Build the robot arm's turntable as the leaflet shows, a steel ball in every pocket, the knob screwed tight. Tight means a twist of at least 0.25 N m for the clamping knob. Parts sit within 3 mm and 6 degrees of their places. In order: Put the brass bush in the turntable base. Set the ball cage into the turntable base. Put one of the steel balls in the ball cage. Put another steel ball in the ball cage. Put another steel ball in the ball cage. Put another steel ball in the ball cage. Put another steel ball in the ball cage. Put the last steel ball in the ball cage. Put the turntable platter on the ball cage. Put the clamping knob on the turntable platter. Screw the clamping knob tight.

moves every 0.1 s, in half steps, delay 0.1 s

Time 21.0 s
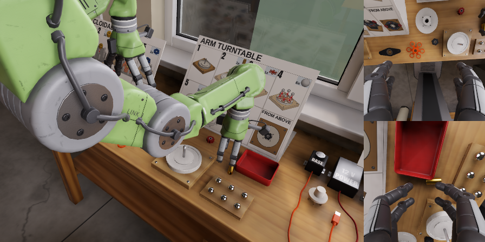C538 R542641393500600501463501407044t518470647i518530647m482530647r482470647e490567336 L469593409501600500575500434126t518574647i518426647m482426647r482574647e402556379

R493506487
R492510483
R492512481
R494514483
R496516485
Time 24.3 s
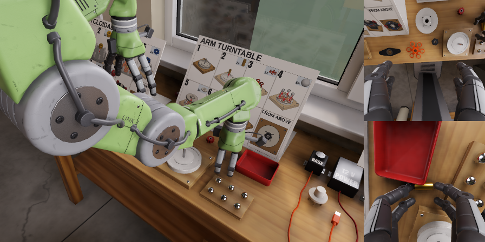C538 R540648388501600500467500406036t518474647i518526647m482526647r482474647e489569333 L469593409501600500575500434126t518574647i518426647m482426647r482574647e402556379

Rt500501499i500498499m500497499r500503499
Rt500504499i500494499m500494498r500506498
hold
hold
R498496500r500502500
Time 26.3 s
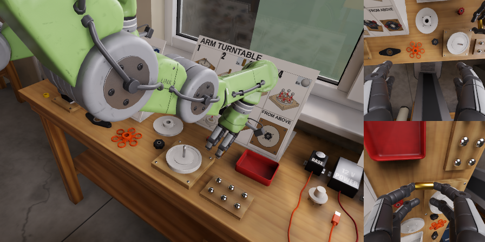C538 R532640398465593491446472421030t518477646i518523646m482518645r482482645e504556350 L469593409501600500575500434126t518574647i518426647m482426647r482574647e402556379

R486504518496512514500
R488508513497506508500
R491512507
R494512501
R496508500
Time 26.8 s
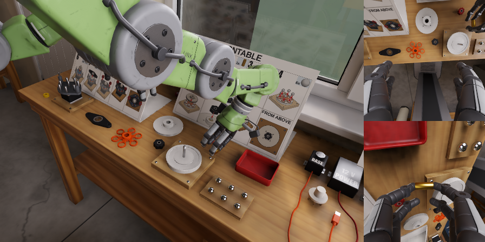C538 R530642402458590490444466425030t518477646i518523646m482518645r482482645e509551357 L469593409501600500575500434126t518574647i518426647m482426647r482574647e402556379

R496506498
hold
hold
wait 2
Rt500502500i500497499
Rt500499500i500499500
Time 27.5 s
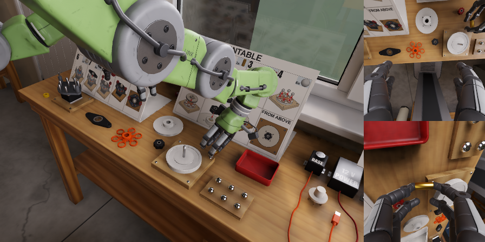C538 R530644402458590490444466424030t518477646i518523646m482518645r482482645e510551357 L469593409501600500575500434126t518574647i518426647m482426647r482574647e402556379

Ri500501500m500501500r500499500
Rt500498500i500502500m500502500r500498500
Rt500498500i500503500m500503500r500497500
Rt500497500i500503500m500504500r500496500
Rt500496500i500505500m500507501r500492501
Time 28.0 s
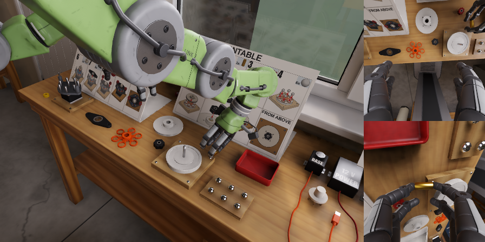C538 R530643402458590490444466424035t518474646i518525647m482520645r482480645e510551357 L469593409501600500575500434126t518574647i518426647m482426647r482574647e402556379

Rt500496500m500507501r500492501
Rm500506501r500493501
Rt500499500m500504501
hold
hold
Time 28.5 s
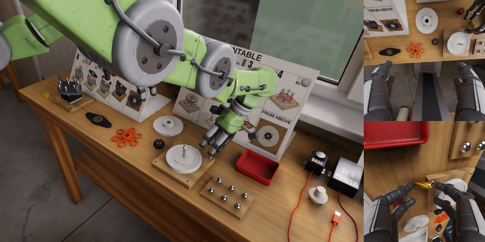C538 R530643402458590490444466424044t518470646i518530647m482529647r482471646e510551357 L469593409501600500575500434126t518574647i518426647m482426647r482574647e402556379

hold
R498496498500502502500
hold
R498496498500504502500
R497498496
R497498494498502502500
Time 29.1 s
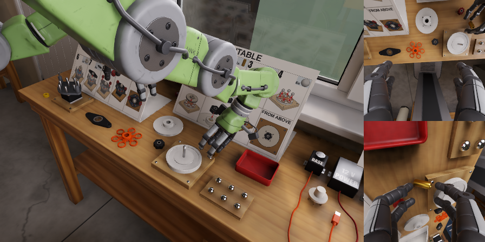C538 R530643402456590491443465426044t518470646i518530647m482529647r482471646e510551357 L469593409501600500575500434126t518574647i518426647m482426647r482574647e402556379

R495498493498502504500
hold
R495498495500504502500t500501500
R497498496
R495498493
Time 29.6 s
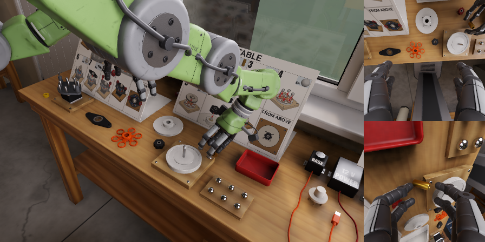C538 R529643401454589491442463428044t518470646i518530647m482529647r482471646e511550357 L469593409501600500575500434126t518574647i518426647m482426647r482574647e402556379

R497498496498500500500
hold
R498496500500500500500
hold
hold
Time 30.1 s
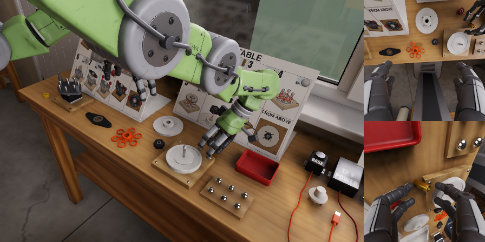C538 R529643400454588491442462428043t518471646i518530647m482529647r482471646e512550358 L469593409501600500575500434126t518574647i518426647m482426647r482574647e402556379

hold
hold
hold
R497498496
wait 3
R496496498
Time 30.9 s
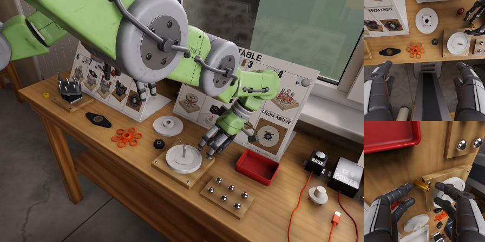C538 R529643400454588491442462428043t518471646i518530647m482529647r482471646e511550357 L469593409501600500575500434126t518574647i518426647m482426647r482574647e402556379

R495496495
hold
R495498493
hold
R495498493
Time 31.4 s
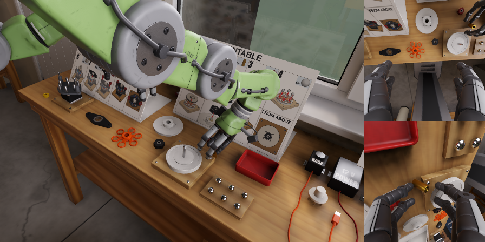C538 R528643400454588490442462428043t518471646i518530647m482529647r482471646e510552356 L469593409501600500575500434126t518574647i518426647m482426647r482574647e402556379

hold
R495498493
hold
R497498496
hold
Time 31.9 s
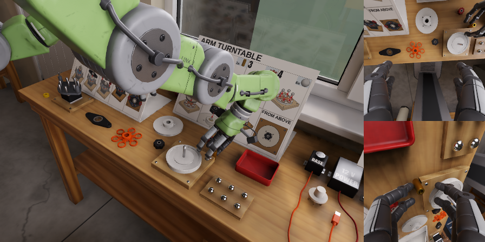C538 R528643399454588491442462428043t518471646i518530647m482529647r482471646e509553355 L469593409501600500575500434126t518574647i518426647m482426647r482574647e402556379

hold
R498498500
R500496502
hold
R500496502500502500500
R500496502499508494500
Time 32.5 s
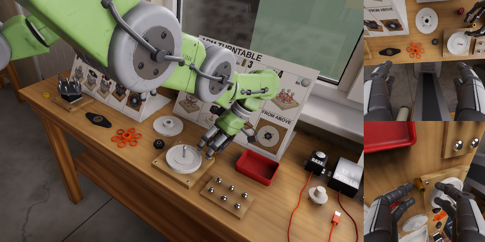C538 R528643399454588491442462428043t518471646i518530647m482529647r482471646e510552355 L469593409501600500575500434126t518574647i518426647m482426647r482574647e402556379

R502496502500514486500
R498496500499520478500
R498494500499524476500
R496496500499526474500
R498498502499526474500
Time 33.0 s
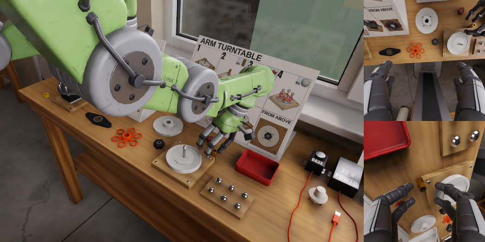C538 R529642400468595496426472439043t518471646i518530647m482529647r482471646e499562346 L469593409501600500575500434126t518574647i518426647m482426647r482574647e402556379

R500498502497526473500
R502496504499526474500t500503500i500497500m500497500r500502500
R500498504499524476500t500505500i500495500m500495500r500504500
R500500502499522478500i500495500m500495500
R500502502498518482500t500505500i500495500m500495500r500504500
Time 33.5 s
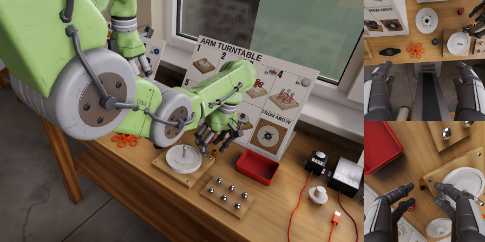C538 R530642401490600500410491458037t518474646i518527647m482526647r482473646e489567340 L469593409501600500575500434126t518574647i518426647m482426647r482574647e402556379

R500502500500514484500t500504500i500495500m500496500r500504500
R500502500499510488500t500501500i500498500m500498500r500501500
R500502498499508494500t500503499i500494499m500494499r500505499
R498500500500504498500t500501500i500499500m500499500r500501500
Rt500502499i500497499m500497499r500503499
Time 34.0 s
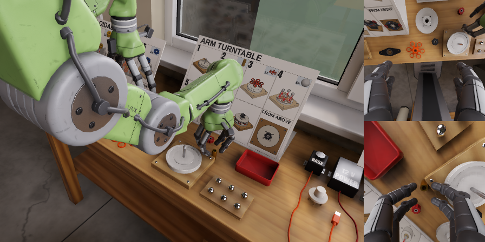C538 R531643401501600499405500469026t518479646i518521646m482520646r482478646e487569339 L469593409501600500575500434126t518574647i518426647m482426647r482574647e402556379

Rt500503500i500496499m500496499r500504500
R498498498t500500501i500501501m500501501r500500501
Rt500499501i500502501m500502501
R498500500
hold
Rm500501500
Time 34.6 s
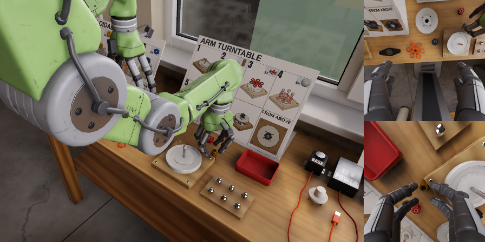C538 R530643402501600500405500468025t518479647i518521647m482520647r482479647e487569339 L469593409501600500575500434126t518574647i518426647m482426647r482574647e402556379

R498500500
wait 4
R500500498
hold
R500500500
hold
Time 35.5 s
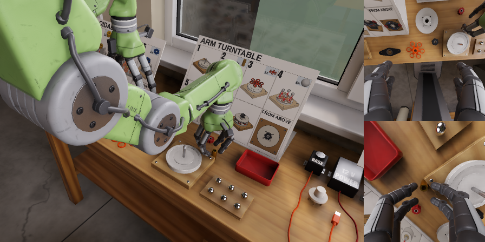C538 R530643402501600500405500468026t518479647i518521647m482521647r482479647e487569339 L469593409501600500575500434126t518574647i518426647m482426647r482574647e402556379

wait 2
Rt500505500i500495500m500495500r500505500
hold
Rt500505500i500495500m500495500r500506500
Rt500502499i500497499m500497499r500503499
Rt500502499i500497499m500497499r500503499
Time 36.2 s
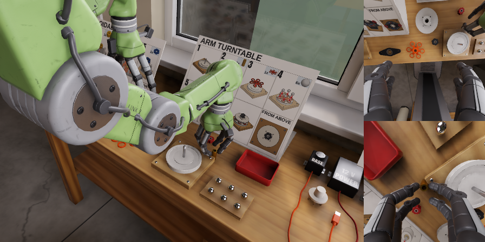C538 R530643402501600500405500468016t518484647i518516647m482516647r482484647e487569339 L469593409501600500575500434126t518574647i518426647m482426647r482574647e402556379

hold
Rt500502500r500502500
hold
Rm500499500
Ri500498500
Rm500499500r500501500
hold
R500496498t500502499i500497499m500499500
R500494498
R498492500
R498494500
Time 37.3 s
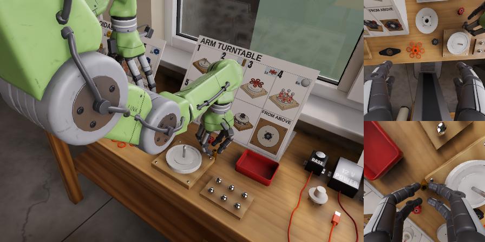C538 R531643402501600500405500468013t518485646i518515647m482513646r482488646e487569339 L469593409501600500575500434126t518574647i518426647m482426647r482574647e402556379

hold
hold
R498492498
R498486498
R500476500
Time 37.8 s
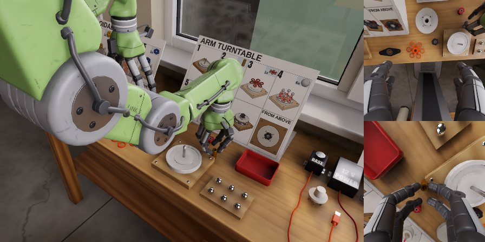C538 R530642402501600500405500469013t518485646i518515647m482512646r482488646e487569339 L469593409501600500575500434126t518574647i518426647m482426647r482574647e402556379

R500468500
R498458500
R494454497
R483452494
R471454490
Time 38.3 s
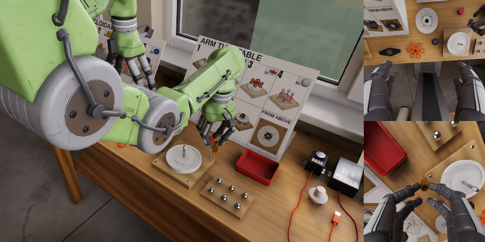C538 R530632402501600500405501468013t518485646i518515647m482512646r482488646e486567338 L469593409501600500575500434126t518574647i518426647m482426647r482574647e402556379

R457462489
R449470486498500500500
R446476483
R448480484
R449484486
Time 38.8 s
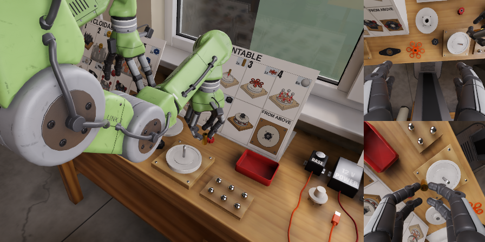C538 R518624398501600500405501468013t518485646i518515647m482512646r482488646e479568331 L468593409501600500575500434126t518574647i518426647m482426647r482574647e402556379

R453488486
R459496487
R465504490
R477506493
R486504496
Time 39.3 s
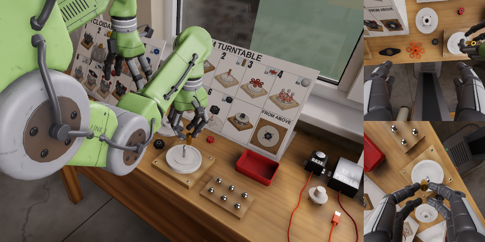C538 R508622395501600499405501469013t518485646i518515647m482512646r482488646e474569327 L469593409501600500575500434126t518574647i518426647m482426647r482574647e402556379

R492504497
hold
hold
hold
hold
R498502500
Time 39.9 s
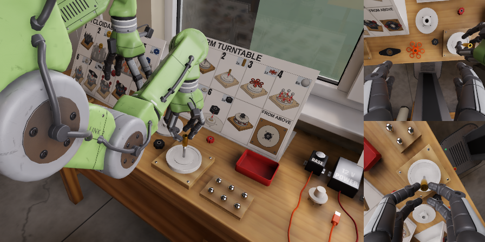C538 R507623395501600499405501468013t518485646i518515647m482512646r482488646e474570326 L469593409501600500575500434126t518574647i518426647m482426647r482574647e402556379

R500504500
R500506498
R500506498
R498508498
R498508500
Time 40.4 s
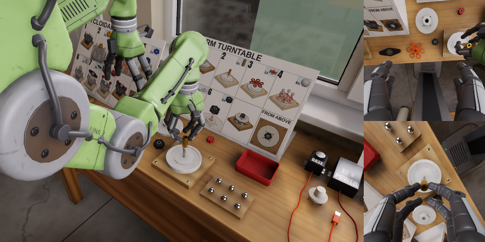C538 R507625395501600499405501469013t518485646i518515647m482512646r482488646e474570326 L469593409501600500575500434126t518574647i518426647m482426647r482574647e402556379

R498508500
hold
hold
hold
R498502498
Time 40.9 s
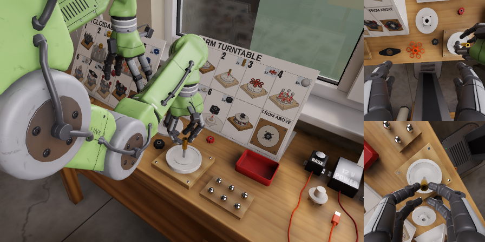C538 R507626395501600499405501468013t518485646i518515647m482512646r482488646e474571326 L469593409501600500575500434126t518574647i518426647m482426647r482574647e402556379

R498506498
R498512498
R498518500
R498522500
R498524500
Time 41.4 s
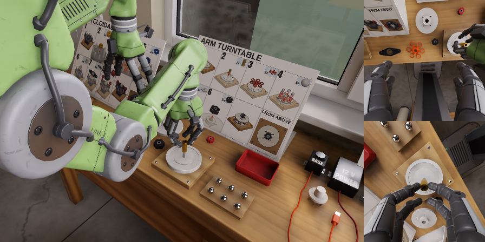C538 R506630395501600499405501468013t518485646i518515647m482512646r482488646e474571326 L469593409501600500575500434126t518574647i518426647m482426647r482574647e402556379

R498522498
R498518498
R498514498
R500510498t500501500
Ri500499500
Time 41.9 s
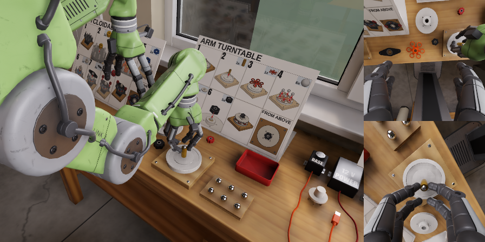C538 R507635395501600499405501468014t518485646i518515646m482512646r482488646e474573326 L469593409501600500575500434126t518574647i518426647m482426647r482574647e402556379

R498500500t500499500i500501500m500501500r500499500
Rt500499500i500502500m500502500r500498500
Rt500498500i500502500m500503500r500497500
Rt500497500i500503500m500503500r500497500
Rt500494500i500506500m500507500r500493500
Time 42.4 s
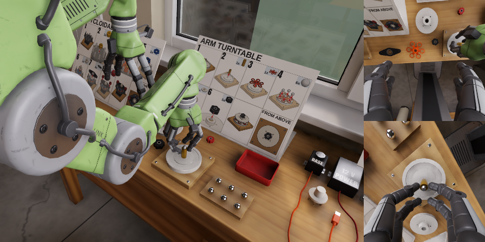C538 R506635395501600499405501468018t518483647i518517647m482515646r482485646e474573326 L469593409501600500575500434126t518574647i518426647m482426647r482574647e402556379

Ri500505500r500493500
Rt500497500m500506501
hold
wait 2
R500496498t500502499i500497499m500497499r500502499 Lt500494500i500506500m500506500r500494500
R500494498 L498502500t500489500i500511500m500511500r500489500
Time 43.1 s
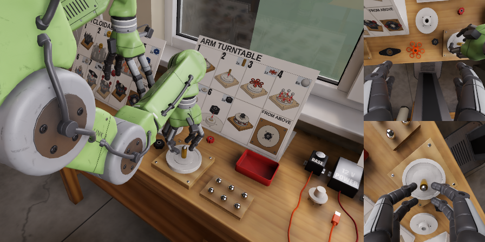C538 R506635395501600499405501468028t518478647i518522647m482522647r482478646e474573326 L469593409501600500575500434126t518574647i518426647m482426647r482574647e402556379

R500490498t500501500i500498500r500501500 L498504500500498500500t500488500i500512500m500512500r500488500
R498488500t500501500i500499500 L496506502t500491500i500511500m500511500r500489500e498498500
R498482500e500496502 L496510502500496500500t500493500i500511500m500511500r500489500e494496497
R498478498t500500501i500501501m500501501r500500501 L494512503t500495500i500511500m500511500r500489500e494500497
R500476498 L494516503500496500500t500495500i500511500m500511500r500489500e494506497
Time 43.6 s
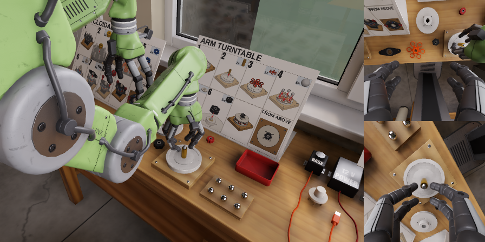C538 R507632395501600499405501468023t518480646i518519646m482519646r482480646e474572326 L468595410500600500576500435099t518558647i518444647m482444647r482556647e401556379

R500472498500502500500i500501500e502496502 L494516503500494498500t500494500i500511500m500511500r500489500e494506497
R504468497500508500500 L495518505500494500500t500493500i500511500m500511500r500489500
R509468493500516500500 L493520505500494500500t500492500i500511500m500511500r500489500
R520474486500526500500 L493522505502494500500t500491500i500512500m500512500r500488500
R528482481500534500500 L493522507502492498500t500491500i500512500m500512500r500488500
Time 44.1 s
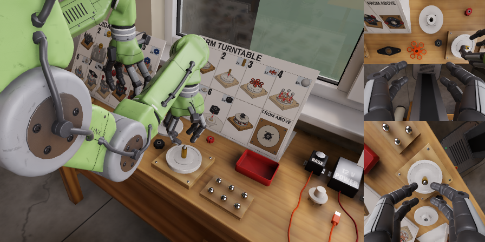C538 R508625394501600500403501476025t518480647i518520646m482520647r482480647e474571326 L467600412500600500579499439073t518548647i518460647m482460647r482540647e400558378

R535490478500538500500 L491524507500492500500t500491500i500512500m500512500r500488500
R537496474500538500500 L491526507500492500500t500491500i500512500m500512500r500488500
R540500473500538500500 L491528507500492500500t500488500i500513500m500513500r500487500
R540502471498538500500 L491528507500492498500t500488500i500506500m500506500r500494500
R542500469498538500500 L489528507500492500500t500487500i500506500m500506500r500494500
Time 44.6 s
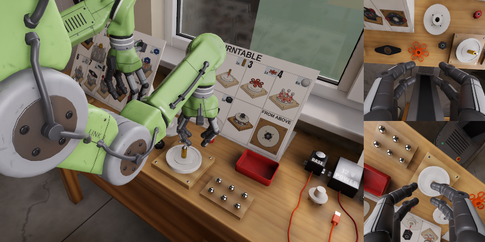C538 R518623388500600500401500510025t518480647i518520646m482520647r482480647e476571324 L465607414501600500584499445040t518533647i518477647m482477647r482523647e398562378

R542500467500538498500 L489528507500492500500t500488500
R542502467500538498500 L491528509502492500500t500492498i500514496m500514496r500486496
R540504467500538500500 L491530509502490500500t500498500i500501500m500501500r500499500
R542502467500538500500 L491530509500490500500t500498500i500499500m500499500r500501500
R542502467500538498500 L491530509500492498500
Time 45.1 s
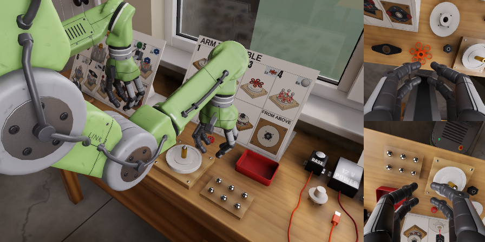C538 R529624380500600499410500544025t518480647i518520646m482520647r482480647e479572323 L463615417500600500588500452018t518520646i518486646m482486646r482514646e397566378

R541502465498538498500 L491530509500492498500
R541502465498538500500 L491530507500492500500
R540500467500538500500 L491530505500490500500
R538500466500538498500 L494530503502490500500
R536500466500538498500 L496530503502492498500
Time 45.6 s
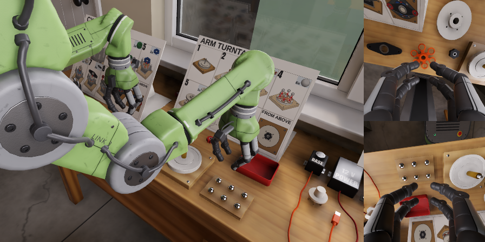C538 R540625371500600499430500572025t518480647i518520646m482520647r482480647e482572322 L461623419500600500591500459021t518518647i518482646m482482646r482518646e396568377

R536500468500538500500 L498528502500492498500
R534500470500538500500 L496528500500492500500
R532502470498538498500 L496526500500494500500
R528506471498538498500 L498524500500494500500
R525512475500538500500 L498522498500494500500
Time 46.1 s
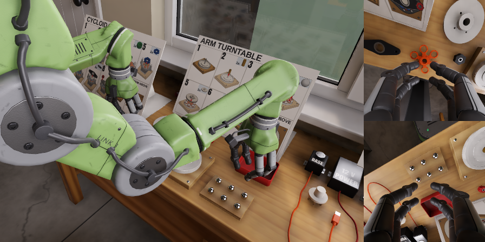C538 R550625363500600499459501591025t518480647i518520646m482520647r482480647e486572322 L460631419500600500594500465021t518518647i518482646m482482646r482518646e396571377

R517520480500538500500 L498520498502494500500
R510522487500538498500 L498518500502494498500
R501522490500538498500 L498516500500496498500
R499520492500538500500 L498514500500496500500
R499516494500538500500 L498512500500496500500
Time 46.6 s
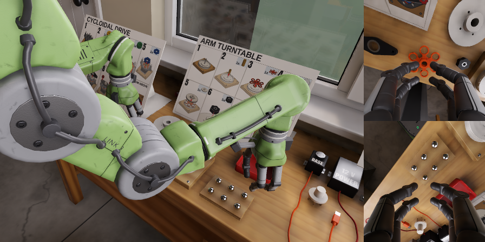C538 R553631359500600499493501600025t518480647i518520646m482520647r482480647e487574321 L460636419500600500595500470021t518518647i518482646m482482646r482518646e395572377

R497514494500536500500 L498508500
R497508496500530498500 L498506498
R497504496500522498500 L498504498500498500500
R498502498500512500500
hold
